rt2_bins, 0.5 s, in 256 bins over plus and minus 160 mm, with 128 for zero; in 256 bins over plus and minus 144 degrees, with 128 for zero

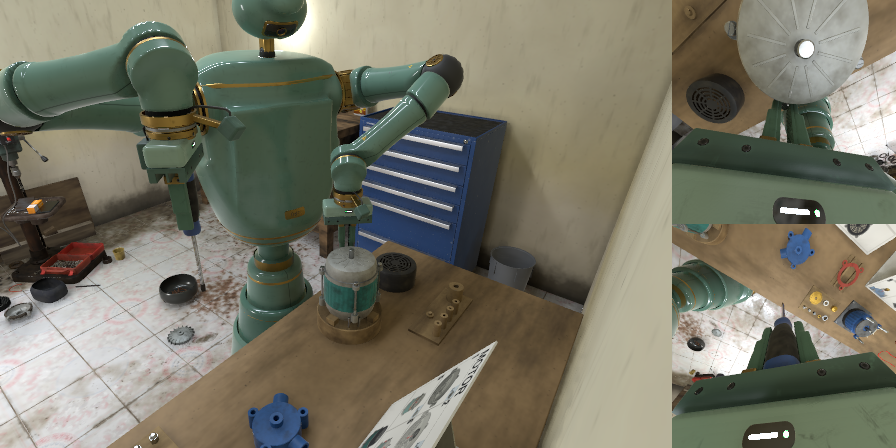R 425 -332 413, 0 0 -100, 87 -49 0, 29. L 317 45 177, 1 0 -100, -47 -88 0, 10. Base. Camera 971 -456 676, -72 52 -47, 58 82 1

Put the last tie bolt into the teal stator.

0 128 129 128 128 128 128 211 128 129 128 128 128 128 206 128 128 128
